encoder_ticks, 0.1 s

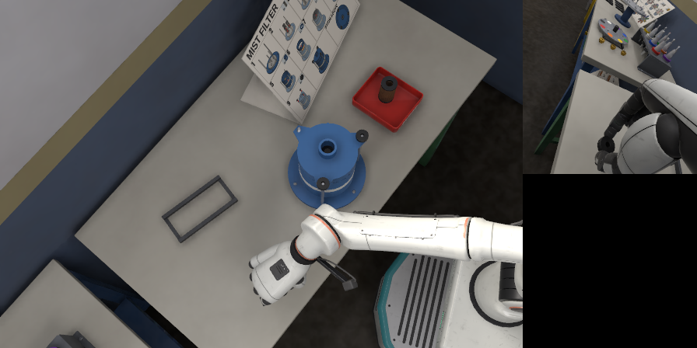R joints -6 5 109 24 50 -78, 593 168 938, 0 1 -100, 66 75 1, 10, tips 21 45 176, 22 89 178, 10 63 89, -14 59 80, -32 59 73. Torso joints 390. Camera 474 298 2308, 18 -27 -95, -95 -29 -9
1975,2106,3285,2319,2614,1165,10,21,45,176,22,89,178,10,63,89,-14,59,80,-32,59,73,390

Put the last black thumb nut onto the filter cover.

1971,2087,3242,2253,2671,1222,0,22,61,172,24,74,173,10,63,89,-15,61,79,-31,59,73,390
